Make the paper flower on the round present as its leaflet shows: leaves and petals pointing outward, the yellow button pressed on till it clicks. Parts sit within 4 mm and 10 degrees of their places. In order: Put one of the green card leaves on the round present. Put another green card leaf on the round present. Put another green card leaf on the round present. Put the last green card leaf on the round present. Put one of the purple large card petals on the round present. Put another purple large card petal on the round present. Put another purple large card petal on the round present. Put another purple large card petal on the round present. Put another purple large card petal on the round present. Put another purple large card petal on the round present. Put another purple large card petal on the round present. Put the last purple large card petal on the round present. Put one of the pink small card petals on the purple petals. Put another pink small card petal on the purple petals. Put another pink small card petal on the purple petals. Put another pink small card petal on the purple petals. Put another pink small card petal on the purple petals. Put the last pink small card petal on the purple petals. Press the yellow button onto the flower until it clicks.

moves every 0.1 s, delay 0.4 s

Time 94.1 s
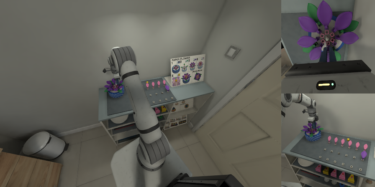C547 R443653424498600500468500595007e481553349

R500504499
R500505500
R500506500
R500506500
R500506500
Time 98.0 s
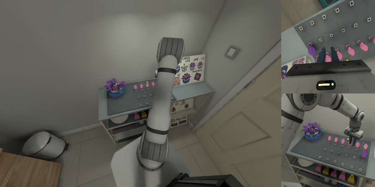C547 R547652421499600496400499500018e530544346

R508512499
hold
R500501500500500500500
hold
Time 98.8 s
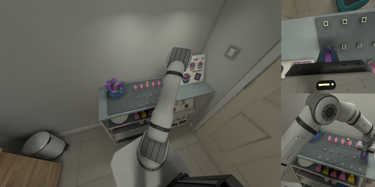C547 R570670420501600495404500474018e543555353

R500506501500500500482
hold
hold
hold
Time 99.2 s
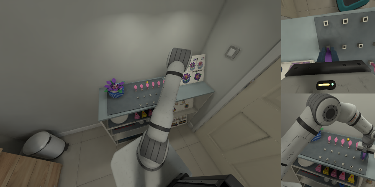C547 R570672420501600495404500474018e543557354

hold
hold
R500499500
R500495500
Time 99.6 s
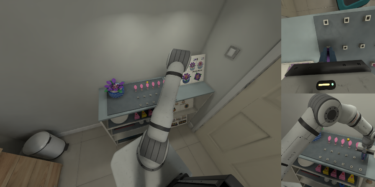C547 R570673421501600495404500474008e543558355

R499488501
R497474501
R491461501501501500500
R478451501501503500500
R463449502500506500500
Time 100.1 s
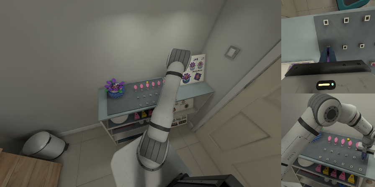C547 R570672421501600495404500474007e543557355

R448452504499508500500
R438458504500510500500
R434471504500511501500
R432485504500511501500
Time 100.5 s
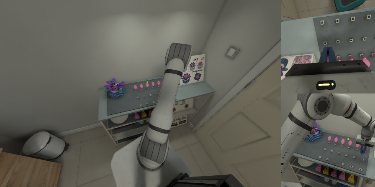C547 R564655421501600496403500477007e539549349

R432496505500511501500
R432499505500511500500
R432500504501511500500
R432500505501510501500
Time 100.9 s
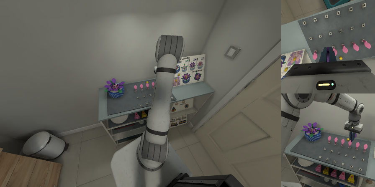C547 R538640423501600496400500491007e526540343

R432500505501510501500
R432500505500511500500
R432500504500511500500
R432500504501511501500
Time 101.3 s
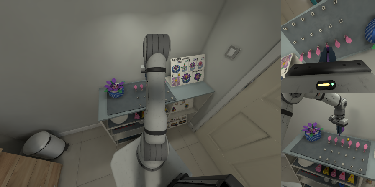C547 R509640424500600497400501507007e514539343

R432500504501511501500
R432502505501511500500
R434509505500510500500
R437516504500509500500
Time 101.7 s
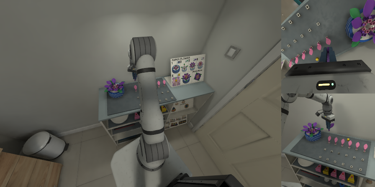C547 R481640426500600497402501522007e501542345

R449524504501508501500
R462529503501506501500
R479523501501504501500
R491514501
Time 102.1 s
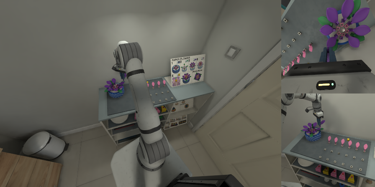C547 R453642427500600498407501537007e488549348

R499505500
hold
hold
hold
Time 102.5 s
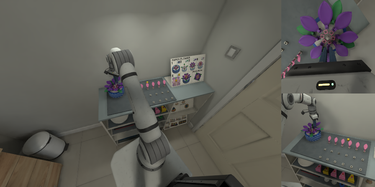C547 R439652428499600499410500544007e478558352

hold
R500500500
R500502499
R500504498
R500505499
R500505500
R500506500
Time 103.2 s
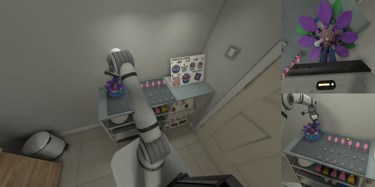C547 R439653428499600499410499544007e478558352

R500506499
R500507499
R500504500
R500502500500500500514
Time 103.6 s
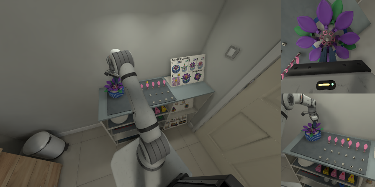C547 R438655428499600499410499544007e478559353

R500500500500500500503
R500500500
hold
hold
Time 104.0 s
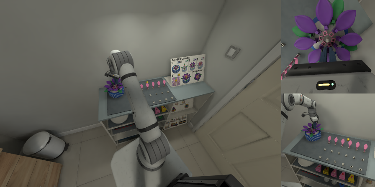C547 R438657428499600499410499544007e477560353

hold
hold
hold
R500494500
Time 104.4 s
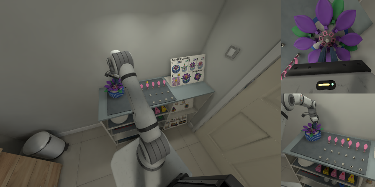C547 R438657428499600499410500544010e477560353

R501487500499499500500
R507478499499497500500
R516475497498494501500
R533482494496487502500
R548493492494479502508
R561503491492474502500
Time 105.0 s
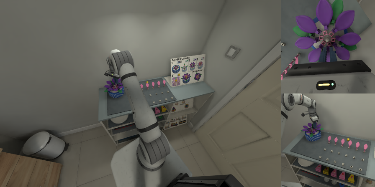C547 R439655428499600499410500544010e478559353

R566510489491471501500
R567523488491471500500
R562533489492473499500
R548539492493479499500
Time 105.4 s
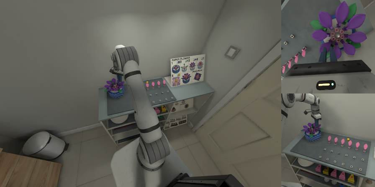C547 R451648426498600493404500527010e485553351

R532537495496486499500
R516526497498493499500
R506514498
R501505499500499499500
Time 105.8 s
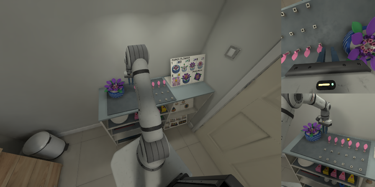C547 R478657422502598481401500486018e496553355

hold
hold
hold
R499503501
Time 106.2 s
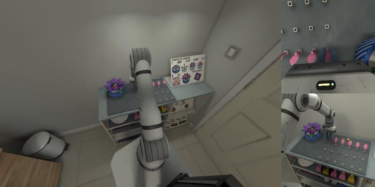C547 R487668421506597478404500474018e499558359

R498506502
R498507502
R499505501500500500482
hold
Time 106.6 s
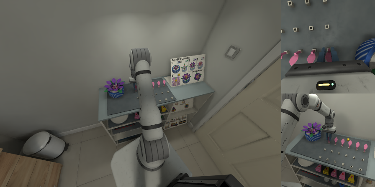C547 R487668421507597478404500473018e498558359

hold
hold
R500499500
R500496500
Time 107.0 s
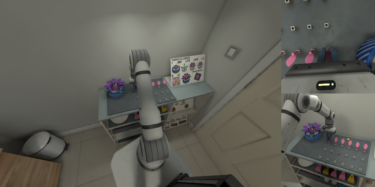C547 R486671421507597477404500473012e498560360

R500490500
R498476500500501500500
R493463501500502500500
R482454502500505500500
R469452502500508500500
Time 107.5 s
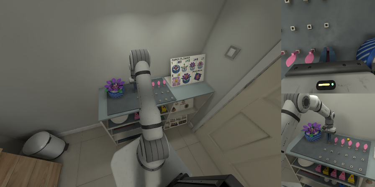C547 R486671421507597477404500473007e498560360

R454454503500512500500
R443459504500515500500
R438472505500516500500
R436487505500517501500
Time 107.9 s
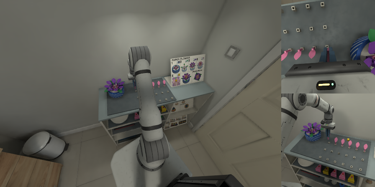C547 R483657422506597478403500476007e497554356

R439502505501516501500
R446514504501514501500
R460523503501511501500
R475527502500507500500
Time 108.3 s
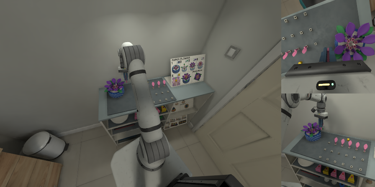C547 R461640423502597477400501496007e489554353

R488521501500504500500
R496513500
R500505500
hold
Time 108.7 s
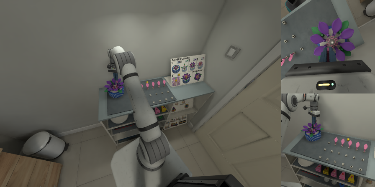C547 R439644424497598478401500516007e479562356

hold
hold
hold
hold
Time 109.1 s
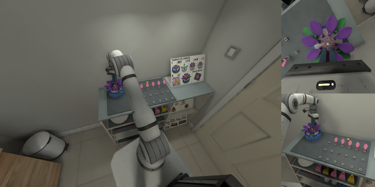C547 R436651425496598478402500520007e477566358

R500501500
R500502500
R501504500
R501505500
R500506499
R500506499
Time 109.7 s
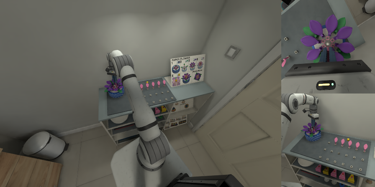C547 R436651425496598478402500519007e477566358

R500506500
R500505500
R500503500
R500502500500500500514
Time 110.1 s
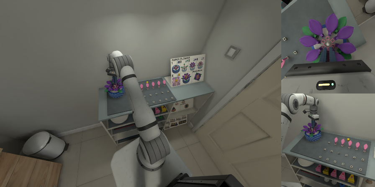C547 R436653425496598478402500519007e477566358

R500500500500500500503
hold
hold
hold
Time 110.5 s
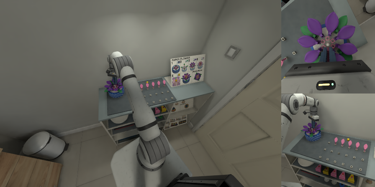C547 R436655425496598478402500519007e477567358

hold
hold
hold
R501494500
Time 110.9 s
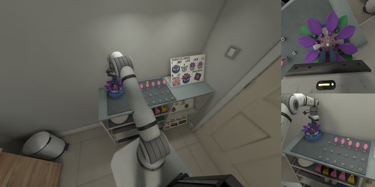C547 R436655425496598478402500519010e477567358

R503488500500499500500
R510482500501498500500
R520481500500496500500
R537487499500493501500
R552495499499490500508
R562499499499488500500
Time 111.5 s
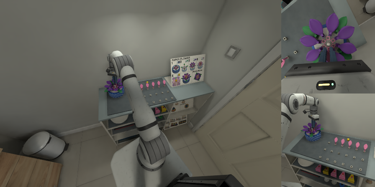C547 R437652425496598478402500518010e477566358

R565501500499486500500
R567506500500486500500
R568513499500486499500
R566524499499487499500
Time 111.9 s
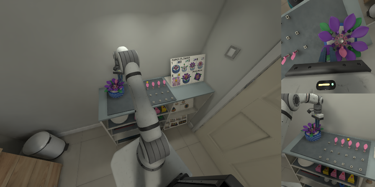C547 R453648425498597478400500507011e484559356

R562534499499488500500
R551538500500490500500
R537534499500492499500
R521523499500495499500
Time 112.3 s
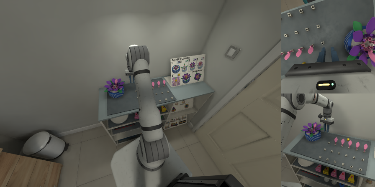C547 R481651425503597478401500487018e496554356

R509513500
hold
R500501500
hold
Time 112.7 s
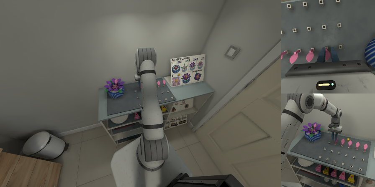C547 R501666425506597477403500474018e505558360

hold
R500504501
R500508502
R500508502
R500505501500500500482
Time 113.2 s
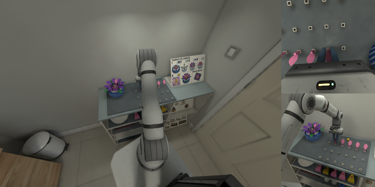C547 R502668425506597477404500473018e506559361

hold
hold
hold
R500499500
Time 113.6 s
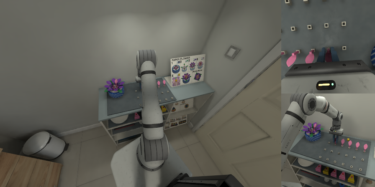C547 R502671425506597477404500473018e506561362

R500495500
R499488500
R496472500
R491459500500498500500
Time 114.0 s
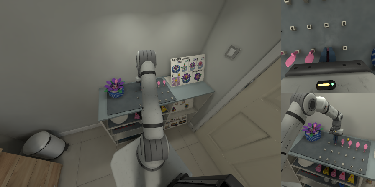C547 R502671426506597477404500473007e506561363

R477450499500494500500
R461449499500490500500
R445453499500487500500
R436461499500485500500
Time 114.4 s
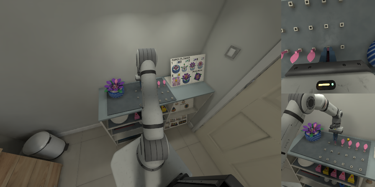C547 R501663426506597478404500473007e506559361

R432476498500484500500
R430489498500483500500
R430498498500483501500
R431501499500483501500
